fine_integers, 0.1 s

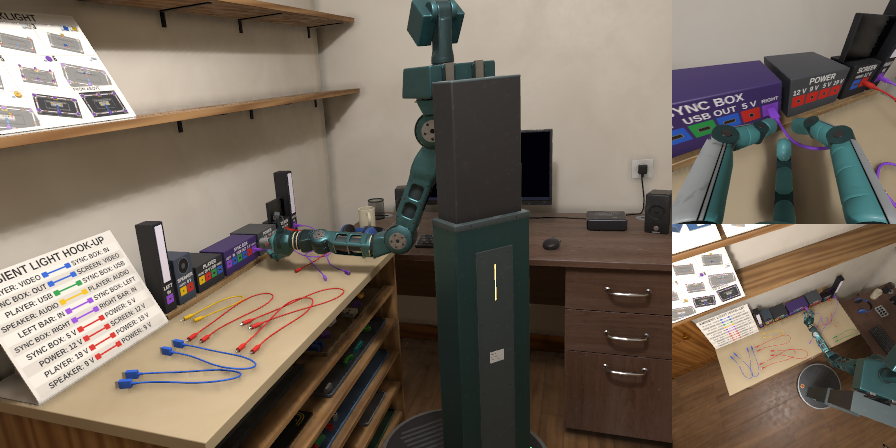R 538 409 890, 91 26 -31, 11 -90 -43, 20, tips 0 -18 152, 16 9 153, -16 9 153. Base. Camera -1302 870 1426, 90 -35 -25, -38 -92 -9
53814,40921,88954,-22343,2154,-15186,2015,0,-1828,15235,1616,933,15280,-1574,909,15255,0,0,0

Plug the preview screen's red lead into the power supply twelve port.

51918,38928,89511,-22608,739,-12633,2032,0,-1917,15213,1680,928,15220,-1574,882,15258,4,1,1
